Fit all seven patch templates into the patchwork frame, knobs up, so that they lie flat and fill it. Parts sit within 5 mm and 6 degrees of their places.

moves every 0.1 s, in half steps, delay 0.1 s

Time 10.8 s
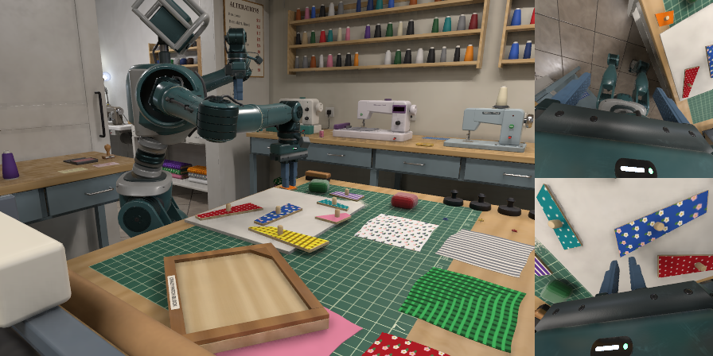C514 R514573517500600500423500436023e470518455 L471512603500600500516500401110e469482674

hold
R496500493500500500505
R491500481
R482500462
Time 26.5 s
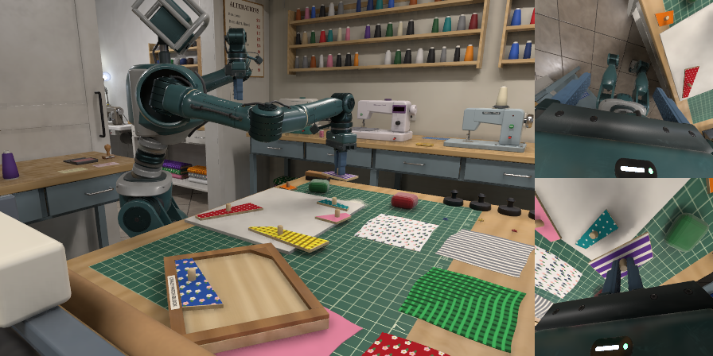C514 R553567533501600501472499596013e497522488 L471512603500600500516500401110e469482674

R431502401503544503500
R431502401503546503500
R433500401501546504500
R433500401501548504500
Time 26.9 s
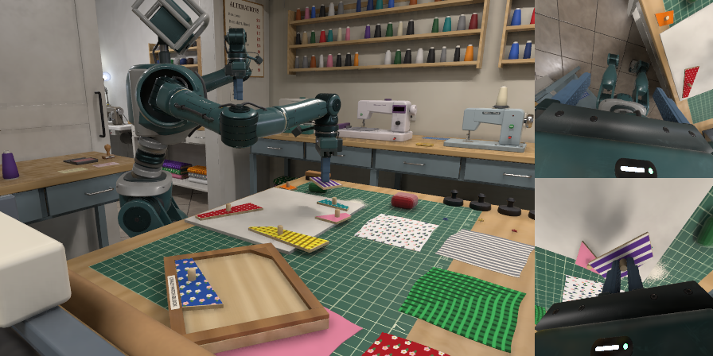C514 R538568511500600503505497600013e481522465 L471512603500600500516500401110e469482674

R433502401501550504500
R433500401503550503500
R433500404504548504500
R435500406502548506500
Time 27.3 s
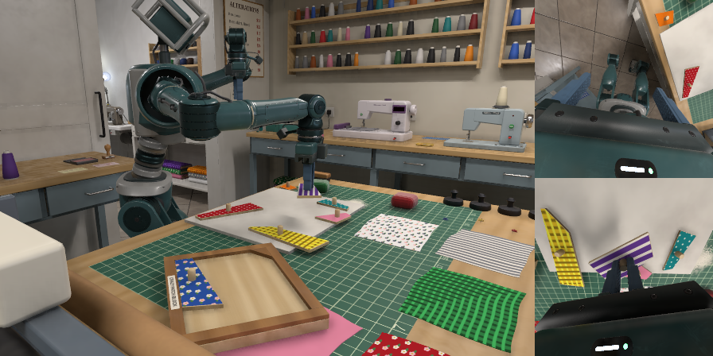C514 R524568489499600504542496591013e462516450 L471512603500600500516500401110e469482674

R436500404501550504500
R435500403501550504500
R435500403501548504500
R433500401501548504500
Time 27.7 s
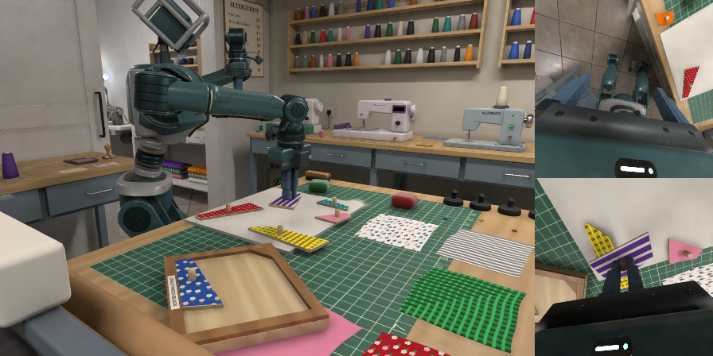C514 R509568468498600506572497569013e441503443 L471512603500600500516500401110e469482674

R435500403501546504500
R435500403501544504500
R433502401501542504500e443466508
R433504401500540503500e451476509
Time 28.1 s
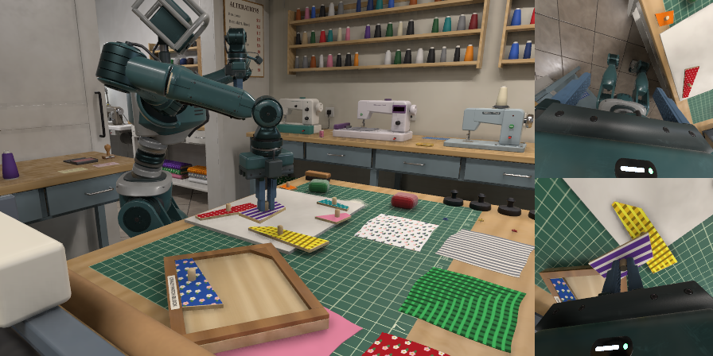C514 R494568446498600508592499540013e425491443 L471512603500600500516500401110e469482674

R435506403498538504500e464482508
R440516409498534504500
R449528422500528503500
R463542447500520503500
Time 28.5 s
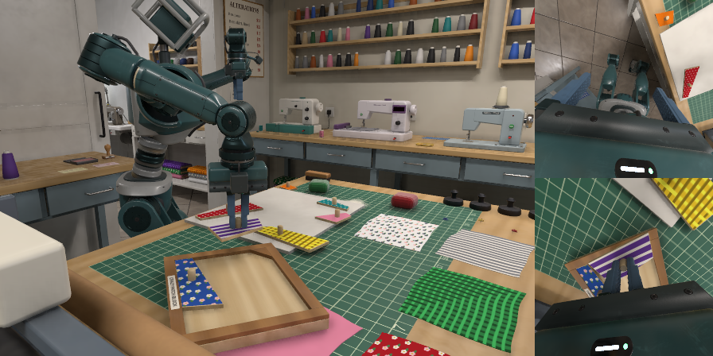C514 R481570426498600509599501513013e417487445 L471512603500600500516500401110e469482674

R480548472500512503500
R494542490499506501500
R499528499
R501514501
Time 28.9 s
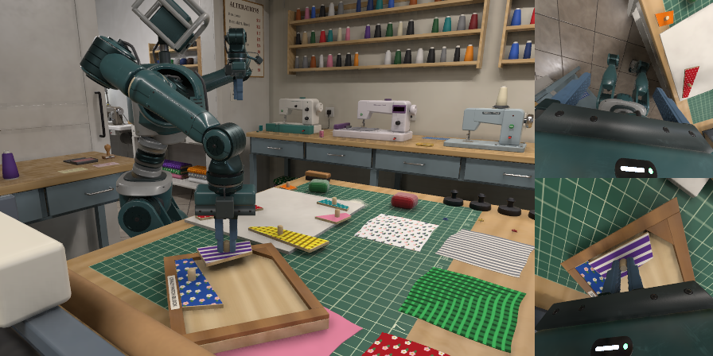C514 R477580420497600509600503505013e419488444 L471512603500600500516500401110e469482674

hold
hold
hold
R497500500499500499500
R495500497495500497500
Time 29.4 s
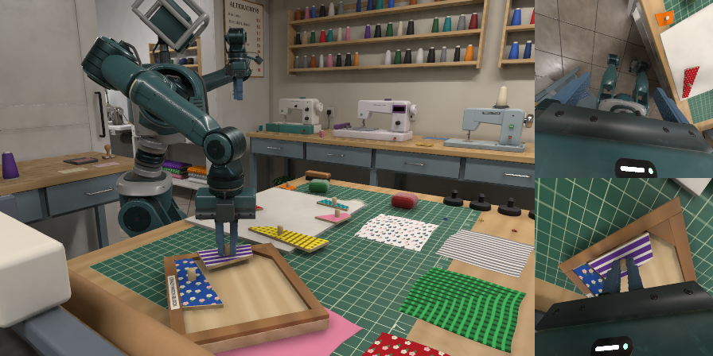C514 R477581420497600508600502505013e419489444 L471512603500600500516500401110e469482674

R490502495492500497500
R492504497493498498500
R497506500
R500508500
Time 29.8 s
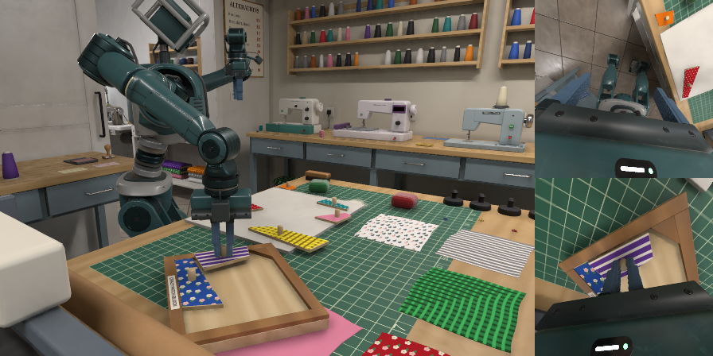C514 R475581419499600504600501505013e417487445 L471512603500600500516500401110e469482674

R500510500
R497508500
R493506504
R491504505
